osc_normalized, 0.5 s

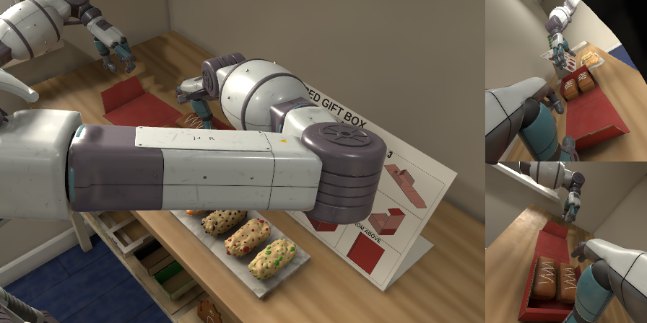R 572 -36 144, 0 7 -100, 41 91 7, 119, tips 22 -35 139, 30 150 139, 6 151 140. L 645 343 105, 3 -31 -95, -7 95 -31, 31, tips 24 -23 135, 25 -93 136, 8 -54 93. Base. Camera -119 -759 938, 56 46 -68, 64 -77 0

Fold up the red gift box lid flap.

[0.092, -0.440, -0.128, 0.312, -0.153, 0.325, -1.00, 0.000, 0.000, 0.000, 0.000, 0.000, 0.000, 0.000, 0.000, 0.000, -0.002, 0.001, -0.004, 0.000, 0.000, 0.000, 0.49, 0.000, 0.000, 0.000, 0.000, 0.000, 0.000, 0.000, 0.000, 0.000, 0.000, 0.000, 0.000]
